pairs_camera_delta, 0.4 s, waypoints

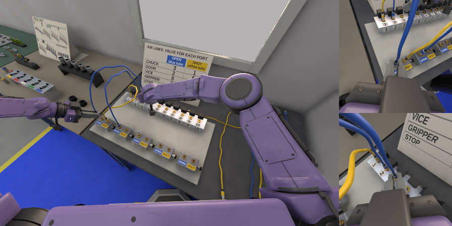R -144 -95 733, -33 -7 94, 88 -39 28, 11. L -385 5 647, 60 12 79, 54 67 -51, 11. Base. Camera 1487, 0 -60 -80

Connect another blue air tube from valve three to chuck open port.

R: position x=-3 y=+0 z=+2 rotation rx=-0.2 ry=-0.1 rz=+0.2 grip=-11 | L: position x=+3 y=+3 z=+3 grip=-10 | base forward=+0 left=+0 turn_left=+0.1
